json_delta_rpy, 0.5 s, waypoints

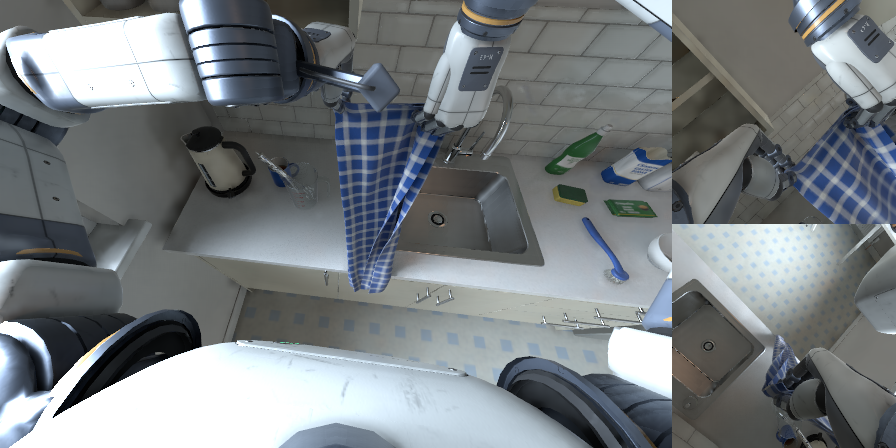R 454 -121 1408, 63 9 -77, -76 -12 -64, 0, tips 14 39 125, 22 49 125, 3 47 126, -13 47 122, -27 49 109. L 448 40 1427, 42 -11 -90, -87 23 -43, 0, tips 17 -35 125, 23 -49 125, 4 -47 126, -13 -47 122, -28 -49 109. Head 7 61. Camera 105 8 1644, 47 6 -88, 12 -99 0

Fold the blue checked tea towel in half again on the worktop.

{"right": {"position": {"x": 0.0, "y": -0.5, "z": 46.2}, "thumb": {"thumb_x": 4.0, "thumb_y": 28.4, "thumb_z": -12.8}, "index": {"index_x": -2.9, "index_y": -15.7, "index_z": -6.9}, "middle": {"middle_x": 1.5, "middle_y": -7.4, "middle_z": -3.5}, "ring": {"ring_x": 0.0, "ring_y": -0.1, "ring_z": 0.0}, "little": {"little_x": 0.1, "little_y": -0.1, "little_z": -0.1}}, "left": {"position": {"x": -0.7, "y": 0.0, "z": 46.2}, "thumb": {"thumb_x": 0.6, "thumb_y": -24.8, "thumb_z": -10.0}, "index": {"index_x": -3.1, "index_y": 13.0, "index_z": -5.3}, "middle": {"middle_x": 0.5, "middle_y": 6.5, "middle_z": -3.7}, "ring": {"ring_x": 0.0, "ring_y": 0.1, "ring_z": 0.0}, "little": {"little_x": 0.0, "little_y": -0.5, "little_z": 0.5}}}
